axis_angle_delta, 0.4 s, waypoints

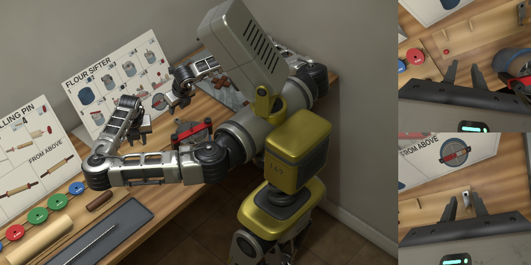R 516 -60 80, 34 -4 -94, -11 -99 0, 36. L 455 173 128, 16 -13 -98, -62 -79 0, 32. Base. Camera -673 900 1475, 53 -47 -71, -71 -71 -6

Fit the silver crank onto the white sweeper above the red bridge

right position: 0.0 0.0 0.0; rotation: 0.40 -0.33 0.85 0.1
left position: 4.5 4.6 -6.4; rotation: -0.20 -0.35 0.91 16.9
base: 0.0 0.0 0.0
